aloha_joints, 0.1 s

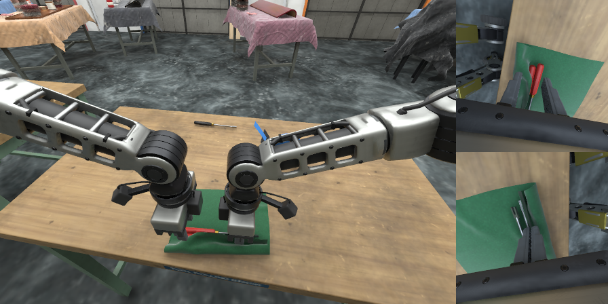R joints 89 16 -110 108 90 -70 4, 315 -14 877, -14 1 -99, -99 5 14, 2. L joints 103 33 -119 127 86 -66 -1, 318 107 915, 0 0 -100, 100 -5 0, 34. Torso joints 439. Base. Camera 123 4 1318, 73 3 -68, 5 -100 0
[1.806, 0.576, -2.083, 2.209, 1.502, -1.144, -0.023, 0.31, 1.547, 0.285, -1.917, 1.890, 1.578, -1.230, 0.062, 0.02, 0.439, 0.000, 0.000, 0.000]

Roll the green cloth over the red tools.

[1.806, 0.576, -2.083, 2.208, 1.502, -1.144, -0.023, 0.31, 1.560, 0.288, -1.906, 1.906, 1.590, -1.241, 0.071, 0.03, 0.439, 0.000, 0.000, 0.000]
